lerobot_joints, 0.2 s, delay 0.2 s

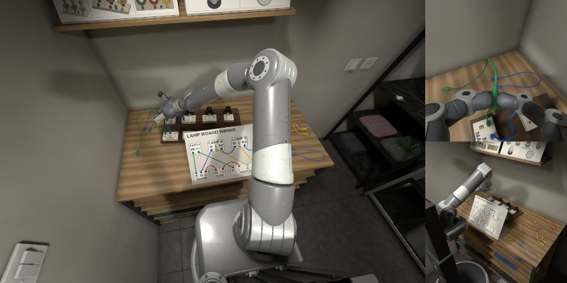R joints 17 53 42 100 73 16 -47, 712 336 203, 39 72 -57, 88 -47 0, 4, tips 0 -16 158, 30 126 156, 0 11 160, -30 126 156. Torso joints 838. Base. Head -9 55. Camera 11 145 876, 56 -9 -82, -16 -99 0
{"j1.pos": 17.2, "j2.pos": 53.2, "j3.pos": 42.1, "j4.pos": 99.9, "j5.pos": 73.2, "j6.pos": 15.8, "j7.pos": -47.3, "grip.pos": 3, "thumb_x.pos": 0.0, "thumb_y.pos": -16.1, "thumb_z.pos": 157.8, "index_x.pos": 30.3, "index_y.pos": 126.0, "index_z.pos": 155.7, "middle_x.pos": 0.0, "middle_y.pos": 11.4, "middle_z.pos": 160.0, "ring_x.pos": -30.3, "ring_y.pos": 126.0, "ring_z.pos": 155.7, "t1.pos": 837.8, "forward.pos": 0.0, "left.pos": 0.0, "turn_left.pos": 0.0, "pan.pos": -9.3, "tilt.pos": 55.1}

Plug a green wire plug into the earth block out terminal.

{"j1.pos": 14.6, "j2.pos": 60.7, "j3.pos": 35.0, "j4.pos": 87.8, "j5.pos": 56.6, "j6.pos": 32.2, "j7.pos": -46.2, "grip.pos": 0, "thumb_x.pos": 0.0, "thumb_y.pos": -12.8, "thumb_z.pos": 156.2, "index_x.pos": 30.3, "index_y.pos": 126.5, "index_z.pos": 155.7, "middle_x.pos": 0.0, "middle_y.pos": 4.8, "middle_z.pos": 156.5, "ring_x.pos": -30.3, "ring_y.pos": 126.5, "ring_z.pos": 155.7, "t1.pos": 838.0, "forward.pos": 0.0, "left.pos": 0.0, "turn_left.pos": 0.0, "pan.pos": -9.3, "tilt.pos": 55.1}
